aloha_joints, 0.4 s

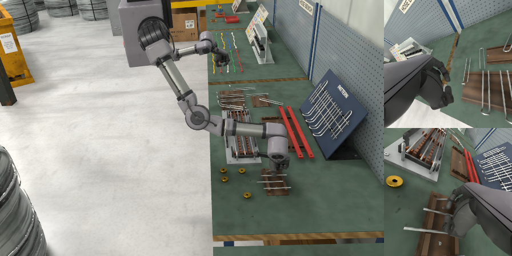R joints 20 28 60 59 -77 -82, 478 -426 26, -3 -6 -100, 45 89 -6, 5, tips 15 32 108, 22 61 109, 5 43 74, -11 40 66, -27 37 60. L joints -11 34 119 8 -77 46, 420 439 192, 0 0 -100, -86 -50 0, 2, tips 15 -34 108, 22 -59 109, 5 -43 74, -11 -40 66, -27 -38 60. Torso joints 637. Base. Camera 74 -1480 955, 6 85 -52, 99 -11 -7
[-0.196, 0.589, 2.085, 0.132, -1.351, 0.808, 0.02, 0.015, -0.034, 0.108, 0.022, -0.059, 0.109, 0.005, -0.043, 0.074, -0.011, -0.040, 0.066, -0.027, -0.038, 0.060, 0.352, 0.480, 1.050, 1.034, -1.345, -1.439, 0.05, 0.015, 0.032, 0.108, 0.022, 0.061, 0.109, 0.005, 0.043, 0.074, -0.011, 0.040, 0.066, -0.027, 0.037, 0.060, 0.637, 0.000, 0.000, 0.000]

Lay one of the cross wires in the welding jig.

[-0.196, 0.589, 2.084, 0.133, -1.351, 0.808, 0.02, 0.015, -0.034, 0.108, 0.022, -0.059, 0.109, 0.005, -0.043, 0.074, -0.011, -0.041, 0.065, -0.027, -0.038, 0.060, 0.377, 0.466, 0.979, 1.024, -1.319, -1.485, 0.05, 0.015, 0.032, 0.108, 0.022, 0.061, 0.109, 0.005, 0.043, 0.074, -0.012, 0.040, 0.065, -0.027, 0.037, 0.060, 0.637, 0.000, 0.000, 0.000]
